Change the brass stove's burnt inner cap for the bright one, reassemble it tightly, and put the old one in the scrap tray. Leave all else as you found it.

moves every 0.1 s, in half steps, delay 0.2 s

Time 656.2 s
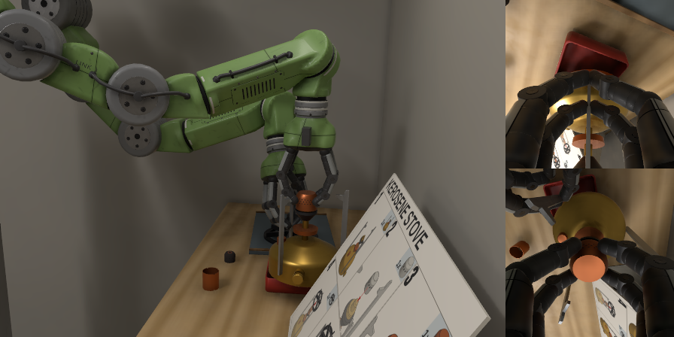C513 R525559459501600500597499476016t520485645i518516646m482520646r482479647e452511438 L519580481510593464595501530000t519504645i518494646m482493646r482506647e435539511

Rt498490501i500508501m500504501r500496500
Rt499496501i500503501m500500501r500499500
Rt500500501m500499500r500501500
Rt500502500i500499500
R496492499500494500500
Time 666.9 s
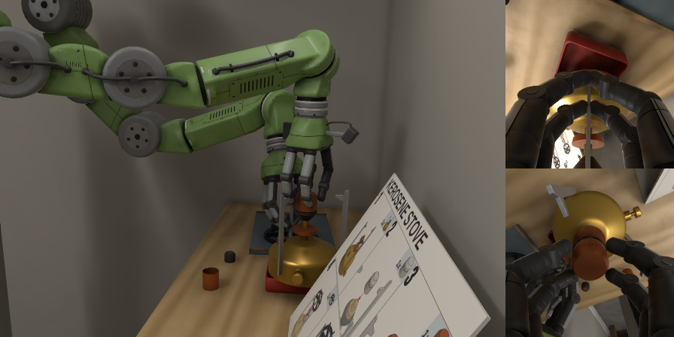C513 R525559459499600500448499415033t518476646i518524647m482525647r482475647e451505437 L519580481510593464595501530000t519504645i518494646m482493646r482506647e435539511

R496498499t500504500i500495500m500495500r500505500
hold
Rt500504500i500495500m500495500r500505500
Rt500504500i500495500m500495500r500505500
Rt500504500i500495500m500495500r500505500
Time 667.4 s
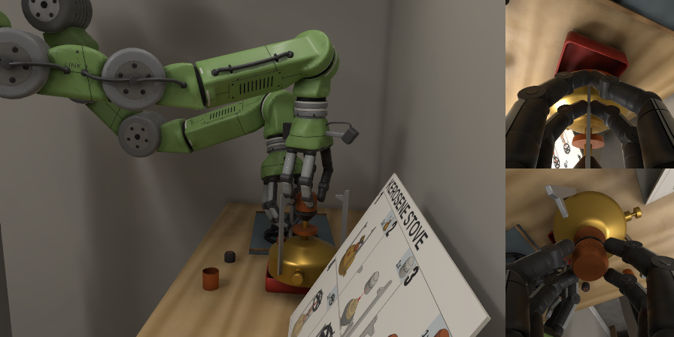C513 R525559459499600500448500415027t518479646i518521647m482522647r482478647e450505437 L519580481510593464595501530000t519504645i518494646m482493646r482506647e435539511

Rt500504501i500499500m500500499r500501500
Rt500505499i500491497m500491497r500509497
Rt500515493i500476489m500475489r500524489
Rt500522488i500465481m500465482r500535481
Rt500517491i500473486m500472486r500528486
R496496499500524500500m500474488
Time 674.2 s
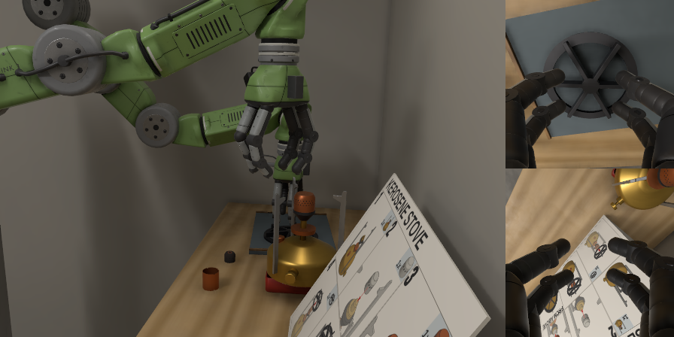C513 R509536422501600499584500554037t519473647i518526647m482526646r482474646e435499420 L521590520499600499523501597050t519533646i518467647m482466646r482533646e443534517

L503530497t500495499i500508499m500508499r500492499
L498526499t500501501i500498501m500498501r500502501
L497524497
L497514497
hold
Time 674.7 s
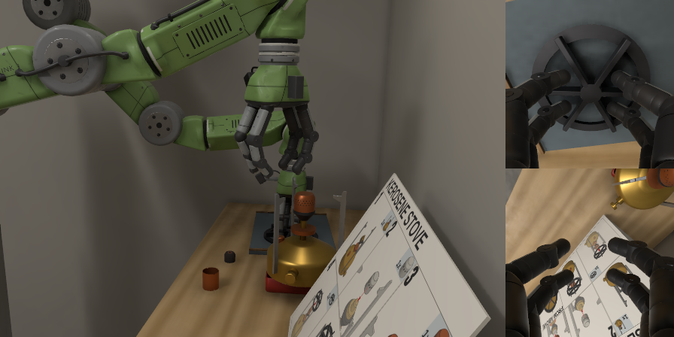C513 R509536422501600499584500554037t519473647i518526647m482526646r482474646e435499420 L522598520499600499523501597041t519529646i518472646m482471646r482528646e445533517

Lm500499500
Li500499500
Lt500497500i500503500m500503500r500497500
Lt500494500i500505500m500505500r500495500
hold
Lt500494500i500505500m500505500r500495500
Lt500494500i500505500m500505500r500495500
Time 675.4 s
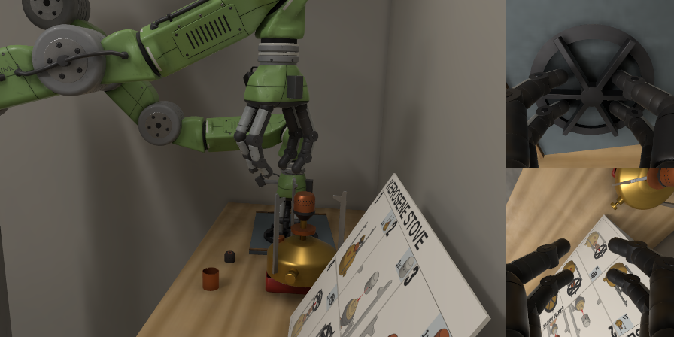C513 R509536422501600499584500554037t519473647i518526647m482526646r482474646e435499420 L522599519499600499523501597040t519528647i518471647m482471647r482529647e444533517

Lt500499500i500505500m500505500r500495500
Li500505500m500505500r500495500
Li500505500m500505500r500495500
Li500505500m500505500r500499500
Lt500494498i500507498m500507498r500492498
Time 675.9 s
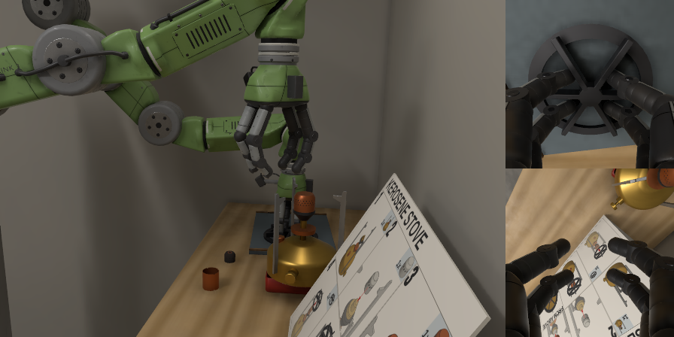C513 R509536422501600499584500554037t519473647i518526647m482526646r482474646e435499420 L522599520499600499523501597029t519524647i518479647m482479647r482523647e444533517

L497498500t500483494i500522491m500522491r500477491
L499490502t500473489i500534482m500534482r500463482
L500478500t500472486i500538478m500537478r500460478
L500464500t500473487r500462479
L498460499m500537479r500463480
L497472500
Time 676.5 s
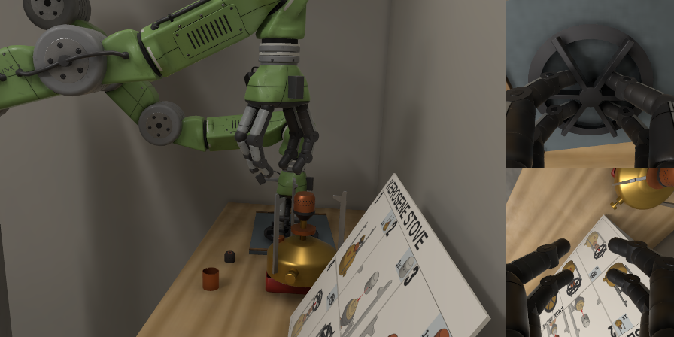C513 R509536422501600499584500554037t519473647i518526647m482526646r482474646e435499420 L523596520499600499523501597023t518520646i518481646m482482646r482520646e444533517

hold
hold
hold
hold
L503468487500502500500
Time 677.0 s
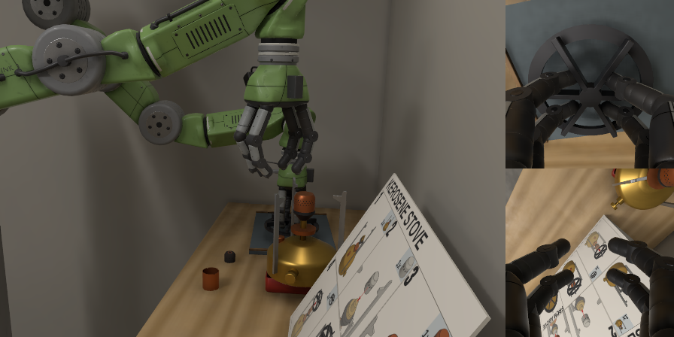C513 R509536422501600499584500554037t519473647i518526647m482526646r482474646e435499420 L523592520499600499523501597023t518520646i518481646m482482646r482520646e445533517

L507436474
L514410462500502500500
L519402453500502500500
L527398444500504500500
L527402441
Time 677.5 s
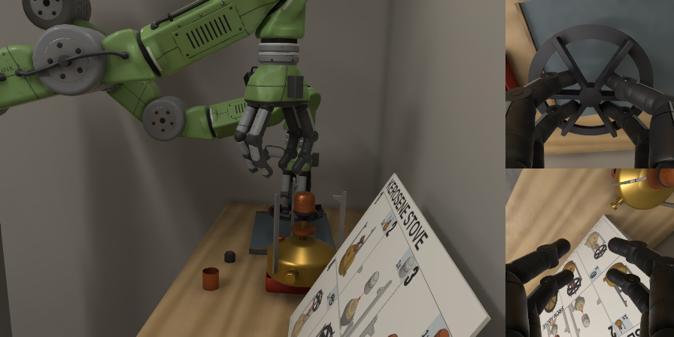C513 R509536422501600499584500554037t519473647i518526647m482526646r482474646e435499420 L525579514499600499524501597023t518520646i518481646m482482646r482520646e447530515

L529402438500504500500
L528404437
L517414428500502500500
L505426415500504500500
L487452402
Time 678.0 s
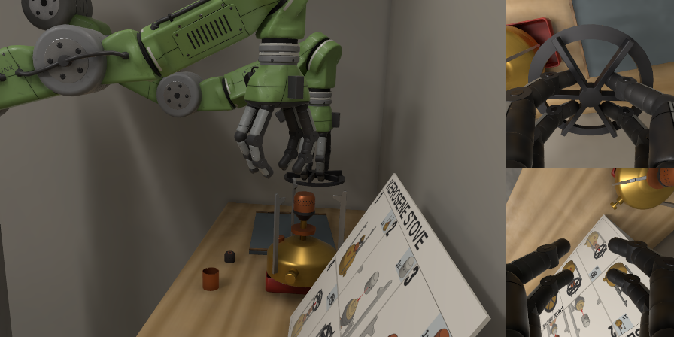C513 R509536422501600499584500554037t519473647i518526647m482526646r482474646e435499420 L533555498499600499527501596023t518520646i518481646m482482646r482520646e458516508

L472474394500504500500
L464492392
L465496396
L469498413498502499500
L475498434497504500500
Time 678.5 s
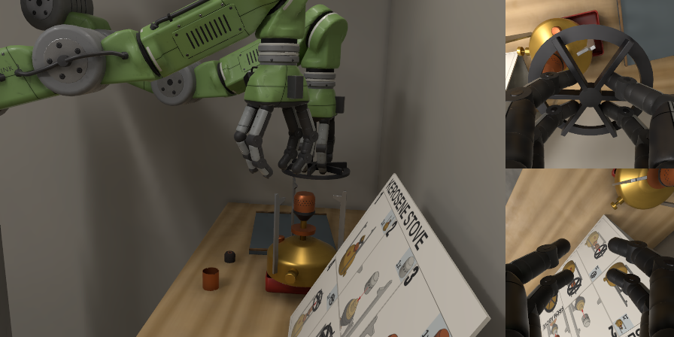C513 R509536422501600499584500554037t519473647i518526647m482526646r482474646e435499420 L529547468499600500530500595023t518520646i518481646m482482646r482520646e458508491

L485496466
L491496492
hold
hold
Lt501474488i499537479m499537479r499463480
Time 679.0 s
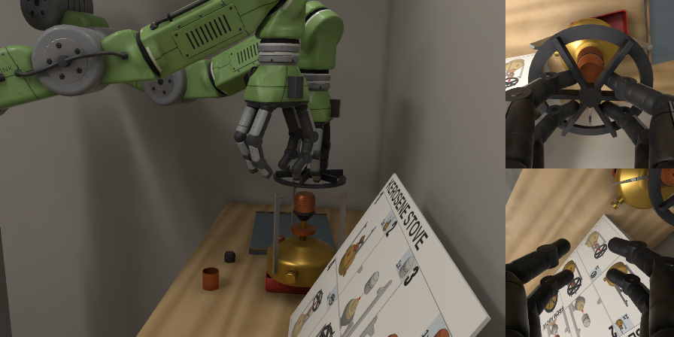C513 R509536422501600500584500554037t519473647i518526647m482526646r482474646e435499420 L526547459499600499531501595023t517520646i518481646m482482646r482520646e457508487

Li499537479m499537479r499463480
Li499537478m499537478r499463480
L496496505i499537478m499537478r499463480
R496498502 Li499537479m499537479r499463480
Li499537479m499537479r499463480
L495496503i499537479m499537479r499463480
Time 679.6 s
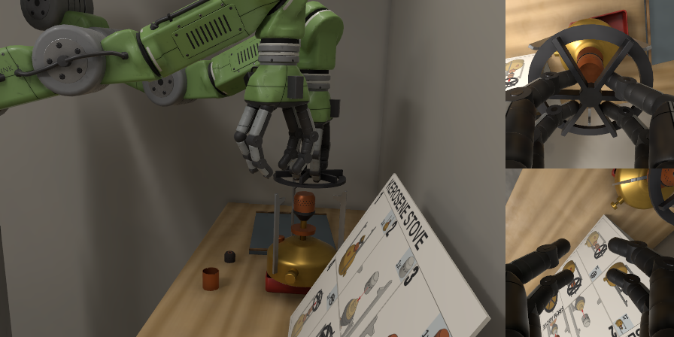C513 R509536422501600500584500554037t519473647i518526647m482526646r482474646e435499420 L526547459499600499531501595023t518520646i518482646m482482646r482520646e457508487

Li499537479m499537479r498463480
L492502501501498498500i498537479m498537479r498463480
L486510501501494498500i498537479m498537479r498463480
L483518501t502474488i498537479m498537479r498463480
L486516504i498537479m498537479r498463480
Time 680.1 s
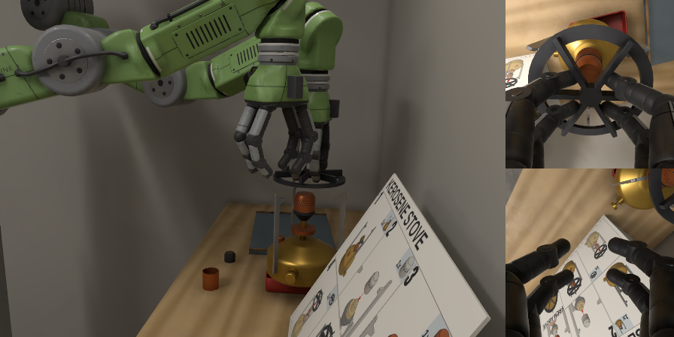C513 R509536422501600499584500554037t519473647i518526647m482526646r482474646e435499420 L525548459499600499530501595023t518520646i518482646m482482646r482520646e456510487

L493512505i498537479m498537479r498463480
L496514505i498537480m498537479r498463480
L495510503i498537480m498537479r498463480
L496502502i498537480m498537479r498463480
Li498537479m498537479r498463480
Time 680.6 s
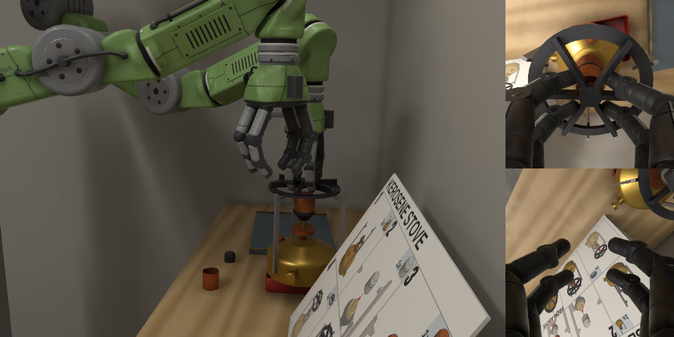C513 R509536422501600500584500554037t519473647i518526647m482526646r482474646e435499420 L523553460499600499529501596023t518520646i518481646m482482646r482520646e455513488

L496496502i498537479m498537479r498463480
Li498537479m498537479r498463480
L496498502t500486495i499520492m499520492r499480492
Lt500499500i500501500m500501500r500499500
Lt500501500i500499500m500499500r500501500
Lt500501500i500499500m500499500r500501500
Lt500501500i500499500m500499500r500501500
Lt500502500i500498500m500498500r500502500
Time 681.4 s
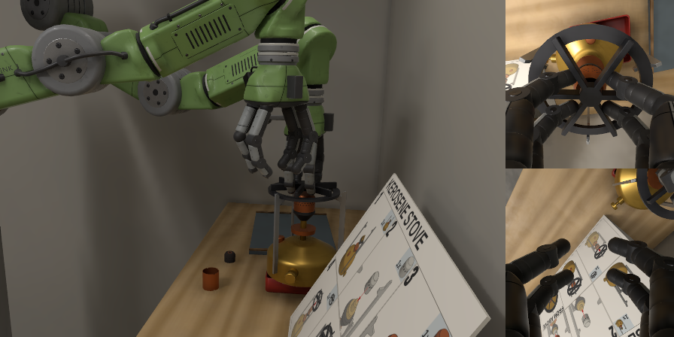C513 R509536422501600499584500554037t519473647i518526647m482526646r482474646e435499420 L523553460500600499529501596027t518523646i518479646m482480646r482522646e454513488

Lt501506500i500493500m500493500r500505500
Lt501507500i500493500m500492500r500506500
Lt500503500i500495500m500494500r500504500
Lm500498500
L496486502
L496466502
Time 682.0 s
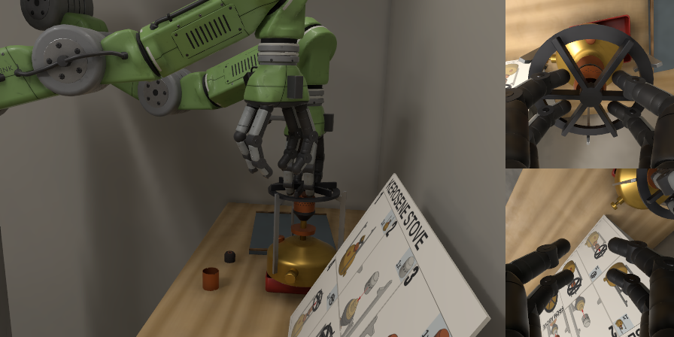C513 R509536422501600500584500554037t519473647i518526647m482526646r482474646e435499420 L523553460499600499529501596041t518529646i518472646m482472647r482528647e454513488

L488460508
L476474519502504501500
L465486528502506501500
L450494539500510500500
L437500549499512502500
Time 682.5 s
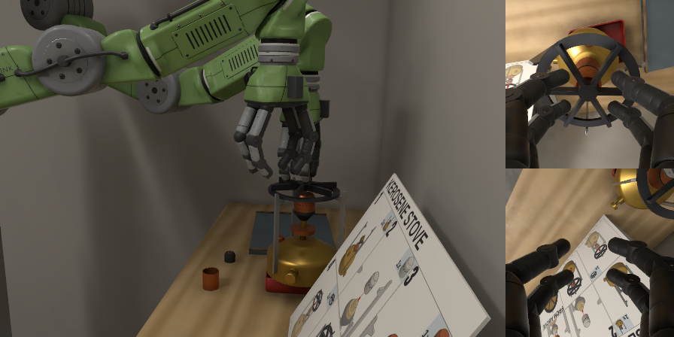C513 R509536422501600500584500554037t519473647i518526647m482526646r482474646e435499420 L521547462500600500531500595041t518529646i518472646m482472647r482528647e454512488

L428502556500514503500
L422504563502516501500
L422514563502518501500
L428534556500518503500
L437558546502520504500
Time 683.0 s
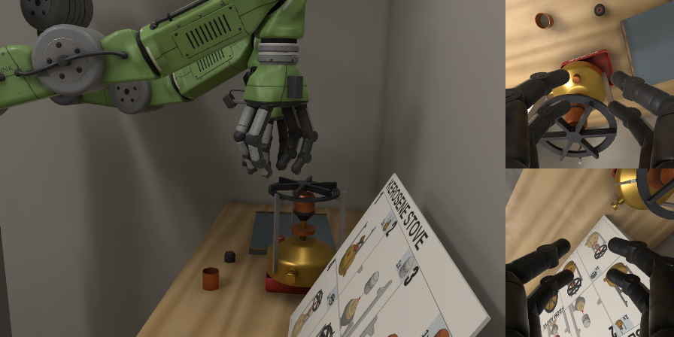C513 R509536422501600500584500554037t519473647i518526647m482526646r482474646e435499420 L504548475501600499542501591041t518529646i518472646m482472647r482528647e437514498

L450584534503520503500
L462598523502518501500
L467600519502516501500
L469596521502516501500
L466592521500516500500
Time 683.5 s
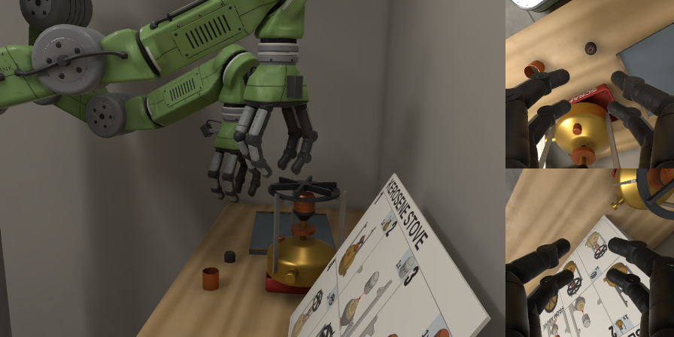C513 R509536422501600500584500554037t519473647i518526647m482526646r482474646e435499420 L490567485499600500557501582041t518529646i518472646m482472647r482529647e421528506

L469582521498514499500
L477566517498512499500
L487544512500508500500
L493520505
hold
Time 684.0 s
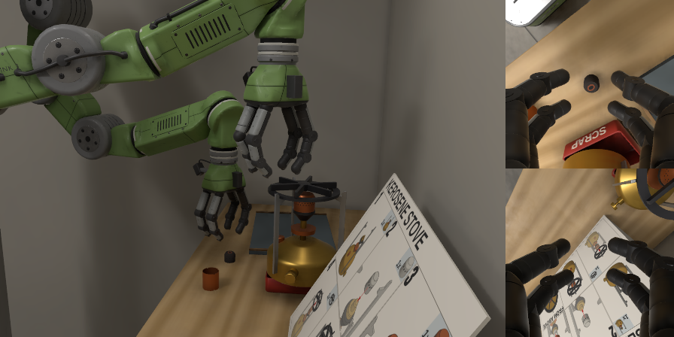C513 R509536422501600499584500554037t519473647i518526647m482526646r482474646e435499420 L483589490499600500567501574041t518529646i518472646m482472647r482529647e410541510

hold
hold
Le493458502
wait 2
L500500500
hold
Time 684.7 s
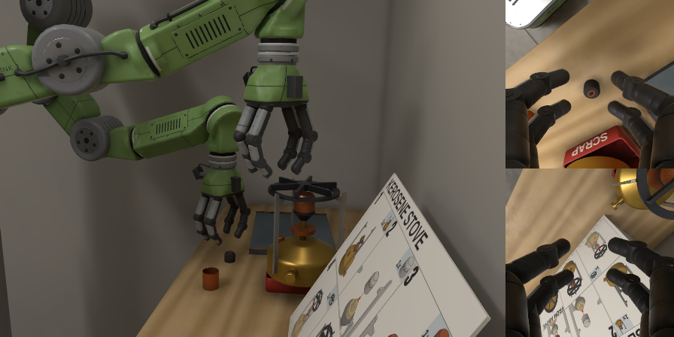C513 R509536422501600499584500554037t519473647i518526647m482526646r482474646e435499420 L483590490499600500567501574041t518529646i518472646m482472647r482529647e410542510

hold
hold
L502516501
L503534503
L503536503
